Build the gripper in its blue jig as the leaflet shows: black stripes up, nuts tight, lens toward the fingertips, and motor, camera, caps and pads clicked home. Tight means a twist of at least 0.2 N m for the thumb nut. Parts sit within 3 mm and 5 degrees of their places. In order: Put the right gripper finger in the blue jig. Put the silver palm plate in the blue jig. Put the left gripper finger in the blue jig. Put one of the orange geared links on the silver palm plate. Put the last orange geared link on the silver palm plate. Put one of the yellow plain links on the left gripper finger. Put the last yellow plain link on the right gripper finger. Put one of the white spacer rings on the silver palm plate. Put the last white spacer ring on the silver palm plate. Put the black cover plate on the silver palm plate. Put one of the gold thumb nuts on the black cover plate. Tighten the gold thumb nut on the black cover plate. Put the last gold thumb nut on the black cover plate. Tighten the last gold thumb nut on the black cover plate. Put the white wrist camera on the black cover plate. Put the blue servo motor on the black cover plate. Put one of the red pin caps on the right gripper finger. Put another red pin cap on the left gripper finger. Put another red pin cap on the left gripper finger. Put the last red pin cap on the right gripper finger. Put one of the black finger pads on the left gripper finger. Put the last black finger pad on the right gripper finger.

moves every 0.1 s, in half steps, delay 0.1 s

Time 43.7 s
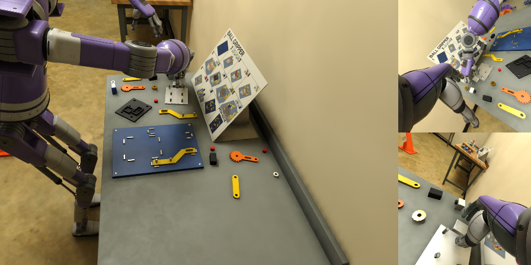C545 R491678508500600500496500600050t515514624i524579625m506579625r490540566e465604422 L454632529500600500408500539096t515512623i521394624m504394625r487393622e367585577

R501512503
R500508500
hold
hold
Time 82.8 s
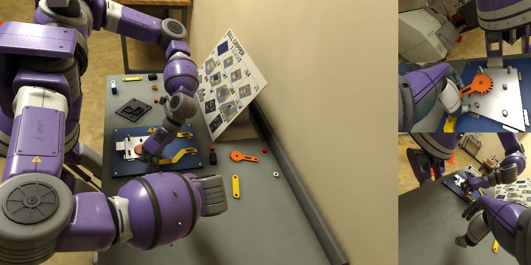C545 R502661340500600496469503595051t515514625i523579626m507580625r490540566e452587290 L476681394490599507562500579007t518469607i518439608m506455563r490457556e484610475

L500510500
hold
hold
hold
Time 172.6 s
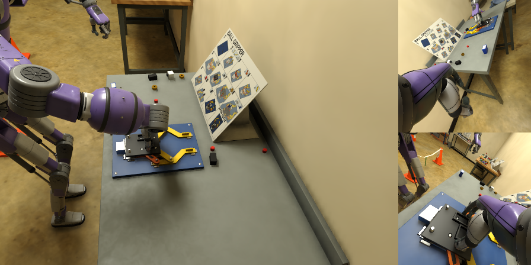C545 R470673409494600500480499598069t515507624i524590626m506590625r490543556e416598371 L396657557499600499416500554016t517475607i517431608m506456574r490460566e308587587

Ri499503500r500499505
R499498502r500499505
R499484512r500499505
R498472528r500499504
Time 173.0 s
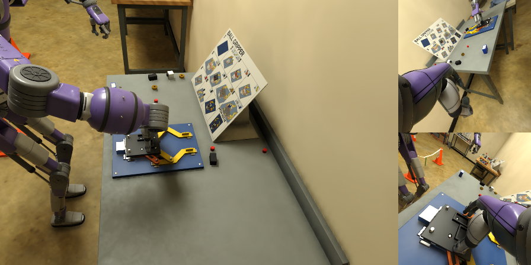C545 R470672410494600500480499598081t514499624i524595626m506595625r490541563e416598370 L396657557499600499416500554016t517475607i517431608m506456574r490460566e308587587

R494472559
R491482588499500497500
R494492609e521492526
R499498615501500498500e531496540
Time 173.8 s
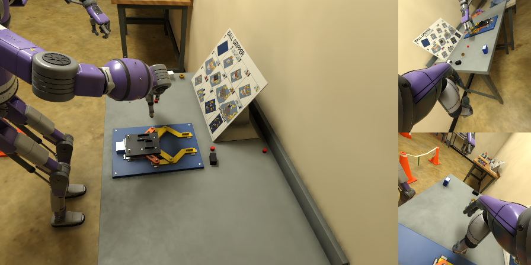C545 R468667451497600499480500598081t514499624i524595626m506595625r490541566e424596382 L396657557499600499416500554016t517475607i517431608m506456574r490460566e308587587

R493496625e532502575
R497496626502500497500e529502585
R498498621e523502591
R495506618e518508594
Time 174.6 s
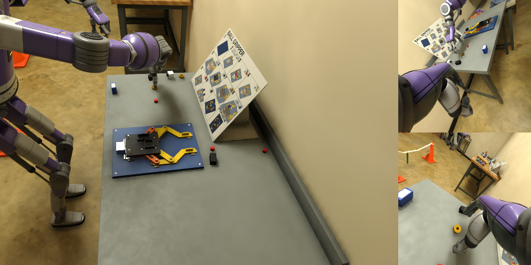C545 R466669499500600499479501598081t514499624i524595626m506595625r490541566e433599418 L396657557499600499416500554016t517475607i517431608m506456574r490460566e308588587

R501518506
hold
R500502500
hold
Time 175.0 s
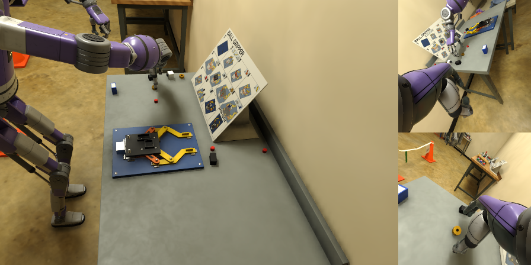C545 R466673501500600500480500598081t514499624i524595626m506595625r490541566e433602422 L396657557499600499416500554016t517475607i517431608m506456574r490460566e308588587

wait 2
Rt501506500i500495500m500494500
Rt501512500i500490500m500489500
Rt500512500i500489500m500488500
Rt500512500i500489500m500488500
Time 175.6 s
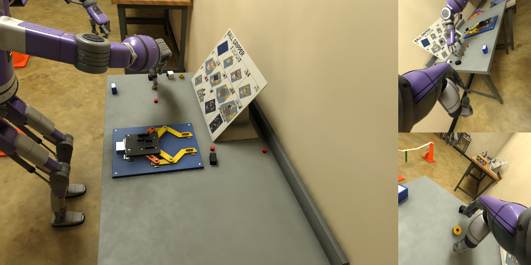C545 R466673501500600500480500598070t515504624i524590626m506589625r490541566e433602422 L396657557499600499416500554016t517475607i517431608m506456574r490460566e308588587

Rt500511500i500489500m500488500
Rt500501500i500499500m500499500
Rt500508499i500497499m500497499r500500499
Rt500501500i500496500m500497500r500500501
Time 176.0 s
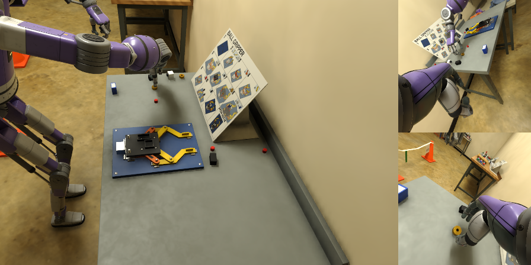C545 R466673501500600500480500598045t515517624i524577626m506576625r490541566e433602422 L396657557499600499416500554016t517475607i517431608m506456574r490460566e308588587

Rt500503500i500495500
Rt500502500i500498500m500499500r500500501
Rt501512498i500495499m500496499r500500497
Rt500501500i500498500m500499500r500500499
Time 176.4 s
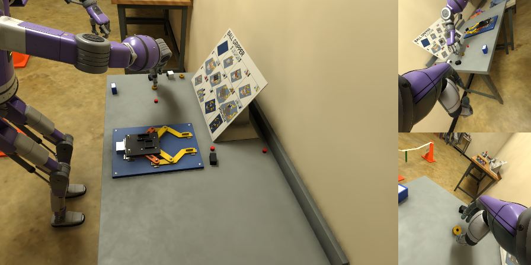C545 R466673501500600500480500598038t515520624i523574625m506574625r490541566e433602422 L396657557499600499416500554016t517475607i517431608m506456574r490460566e308588587

R500508500t500505500i500496500m500496500r500500499
R500524500t499494501i500502501m500502501r500500502
R500532500i500502500
R497530501
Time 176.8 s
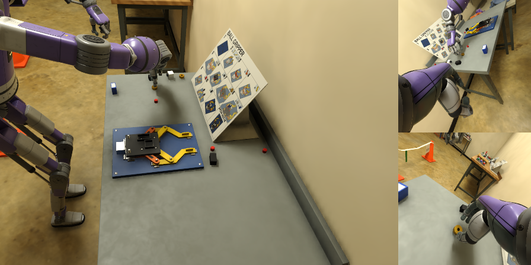C545 R466675501500600500480500598031t515525624i524571625m506571625r490541565e432603423 L396657557499600499416500554016t517475607i517431608m506456574r490460566e308588587

R497524501
R499516502
R500512500
hold
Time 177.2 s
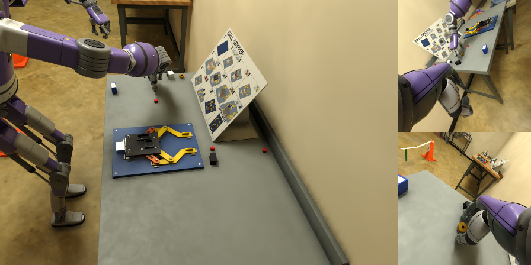C545 R466681501500600500480500598038t515520624i524573625m506573625r490541566e431607424 L396657557499600499416500554016t517475607i517431608m506456574r490460566e308588587

R500502500
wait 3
Rt500505500i500496500m500495500
hold
Rt500505500i500496500m500494500
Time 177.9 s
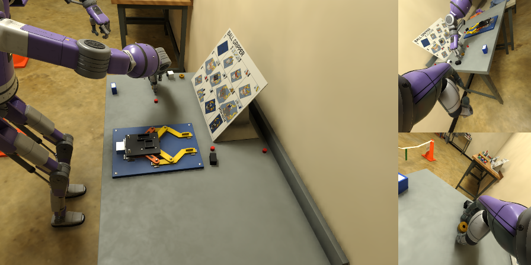C545 R466681501500600500480500598037t515521624i524572625m506573626r490541566e431608425 L396657557499600499416500554016t517475607i517431608m506456574r490460566e308588587

Rt500504500i500495500m500494500
Rt500504500m500494500
Rt500504500i500495500m500494500
Rt500504500i500495500m500494500
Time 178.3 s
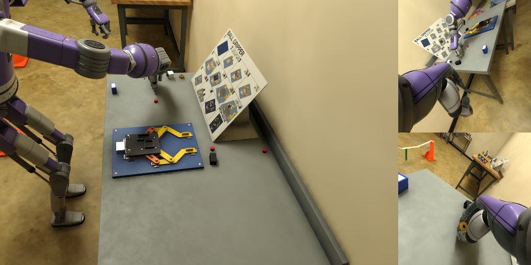C545 R466681501500600500480500598024t515527624i524566625m506565626r490541566e431608425 L396657557499600499416500554016t517475607i517431608m506456574r490460566e308588587

Rt500499500i500495500m500499499
Ri500495500m500500499
Rt500506498i500499499m500496498r500500499
Rt501515497i499497499m500492498r500500497
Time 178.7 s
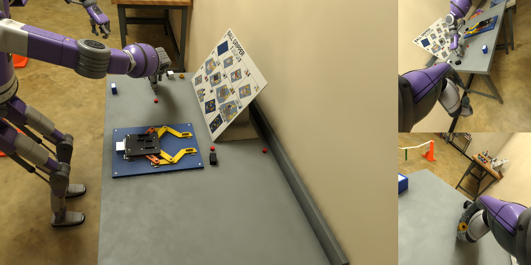C545 R466681501500600500480500598021t515526625i524561626m506563625r490541566e431608425 L396657557499600499416500554016t517475607i517431608m506456574r490460566e308588587

hold
Rt501515496i499495498m500492497r500500497
Ri499493498m499491496r500500497
Rr500500497
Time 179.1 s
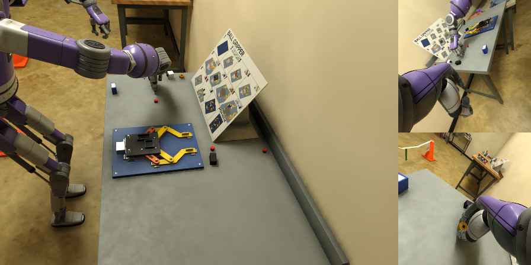C545 R466681501500600500480500598019t515529624i524562625m507562626r490541563e431608425 L396657557499600499416500554016t517475607i517431608m506456574r490460566e308588587

Ri499494498r500500497
Rr500500497
hold
R498496499t501515496r500501497
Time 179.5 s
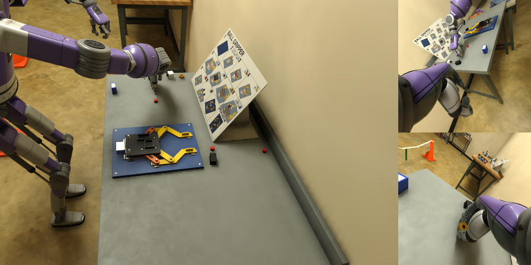C545 R466681501500600500480500598018t515529624i524562625m506562625r490541559e431608425 L396657557499600499416500554016t517475607i517431608m506456574r490460566e308588587

R500490500e503486495
R502484501e504484498
R501478503r500501499e503484495
R499474502e503484492
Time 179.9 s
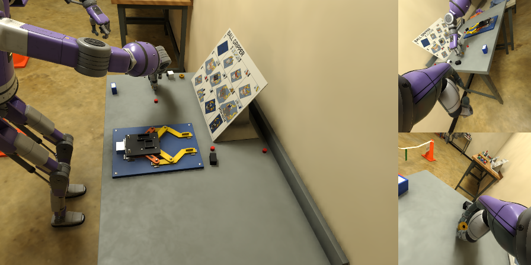C545 R466679501500600500480500598018t515529624i524562625m506562625r490542557e432605424 L396657557499600499416500554016t517475607i517431608m506456574r490460566e308588587

R500480500e503486492
R500490500
hold
hold
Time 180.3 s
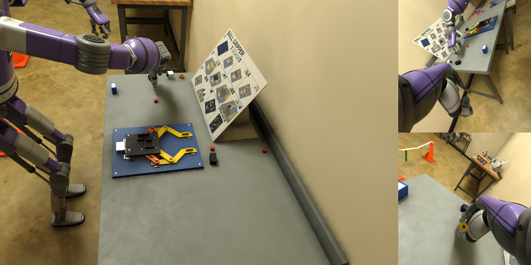C545 R466676501500600500480500598018t515529624i524562625m506562625r490542556e432603423 L396657557499600499416500554016t517475607i517431608m506456574r490460566e308588587

hold
R498492484500490500500
R496484466500478500500
R495486446501466498500
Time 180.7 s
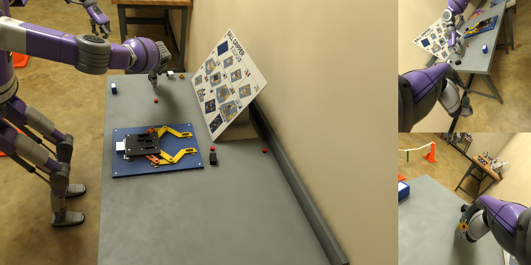C545 R465675500500600500476500597018t515529624i524562625m506562625r490542556e432603422 L396657557499600499416500554016t517475607i517431608m506456574r490460566e308588587

R490494428500456500500
R486496413499446502500m500491496r500501500e498498470
R483494407499440502500t501517495i499493498m500490496e499492473
R482492401499438502500t501519494i499492497m500489495e498492470
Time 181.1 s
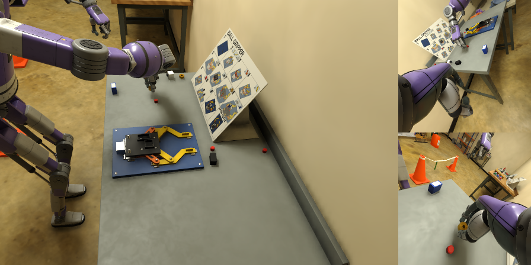C545 R464673485501600500447500585018t515529624i524562625m506562625r490543556e432603415 L396657557499600499416500554016t517475607i517431608m506456574r490460566e308588587

R483492397499436502500t501520493e498492467
R485490401499436502500e497488472
R486488403497436501500t501520494e498486474
R486486403497436501500e496482471
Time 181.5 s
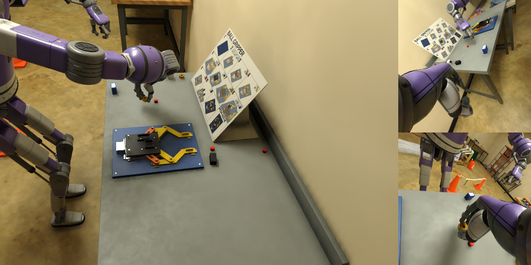C545 R460671463501600501414500551017t515529624i524562625m506562625r490543556e432601407 L396657557499600499416500554016t517475607i517431608m506456574r490460566e308588587

R484486402497436501500e495480465
R483488404497438501500e494480459
R481492403497438501500e490482454
R483490400497436501500e486480449
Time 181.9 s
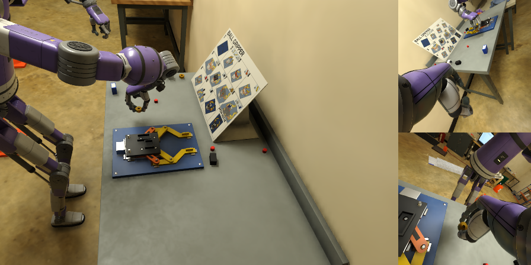C545 R457668442501600501400501505018t515529624i524561625m506562625r490543556e431596399 L396657557499600499416500554016t517475607i517431608m506456574r490460566e308587587

R484488402499438502500e483478447
R484494412499446502500e481482449
R486502428497456501500
R492512451497470501500
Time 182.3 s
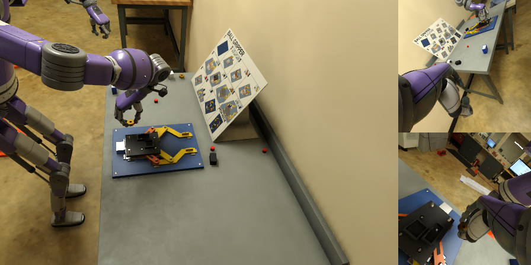C545 R454666421500600501408501461017t515529624i524561625m506562625r490543556e427592387 L396657557499600499416500554016t517475607i517431608m506456574r490460566e308588587

R498516474498484499500
R499512490500494500500
R499504497500498500500
R500500500
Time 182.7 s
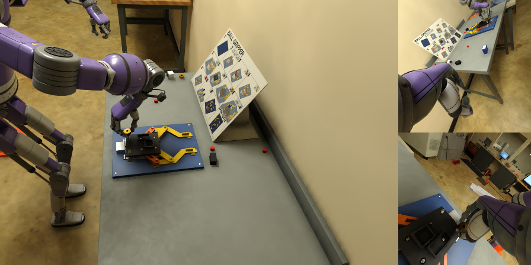C545 R453669414500600501415501447017t515529624i524561625m506562625r490543556e425592383 L396657557499600499416500554016t517475607i517431608m506456574r490460566e308588587

hold
hold
R503502499
R507504497499500502500
R505504496
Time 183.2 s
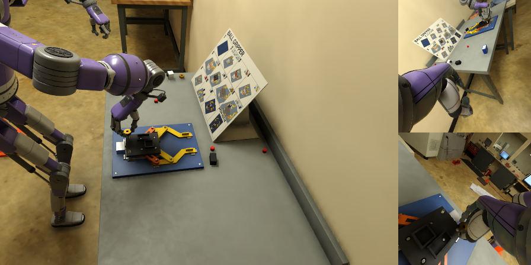C545 R453669414500600500415501447017t515529624i524561625m506562625r490543556e426593384 L396657557499600499416500554016t517475607i517431608m506456574r490460566e308588587

R501504498
R500506500t502520494i498492498m499488495
R500506500
R500510500
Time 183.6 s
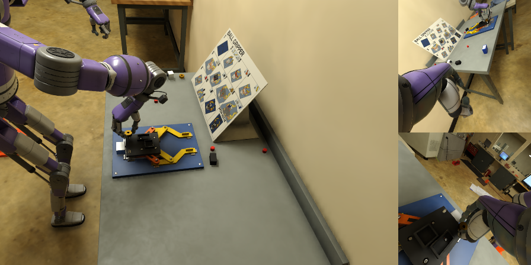C545 R454670413500600500415500447017t515529624i524562625m506562625r490543556e426593384 L396657557499600499416500554016t517475607i517431608m506456574r490460566e308588587

R500512500
hold
hold
hold
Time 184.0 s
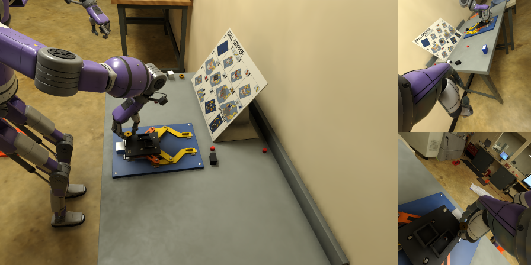C545 R453671413500600500415500447017t515529624i523562625m505561625r490543556e426594384 L396657557499600499416500554016t517475607i517431608m506456574r490460566e308588587

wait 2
R503504499500516500500
R503504499500534500500
R504504498501556498500
R504504498501578498500e489504481
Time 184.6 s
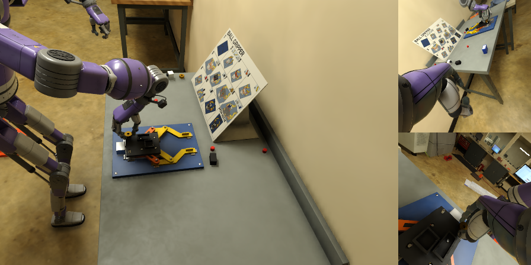C545 R454671413500600500405500469017t515530624i523562625m505562625r490543556e425595383 L396657557499600499416500554016t517475607i517431608m506456574r490460566e308588587

R504504498500594500500
R503504499500604500500
R503504499500606500500e462502445
R504504498501610498500
